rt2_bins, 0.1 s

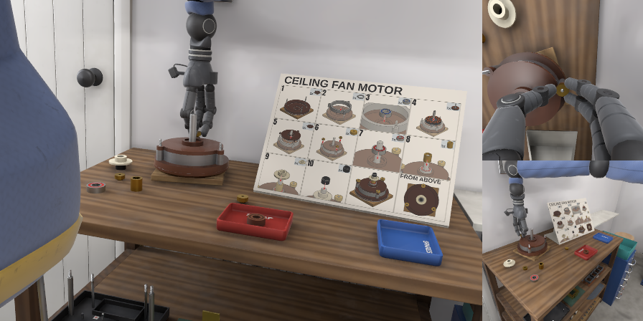R 936 16 102, 0 0 -100, 100 -9 0, 14, tips 0 -23 176, 15 13 178, -15 14 179. Base. Camera -189 -428 350, 93 26 -26, 29 -96 7

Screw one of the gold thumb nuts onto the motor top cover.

0 128 128 129 128 128 164 222 128 127 128 128 130 128 128 129 128 128 128 128
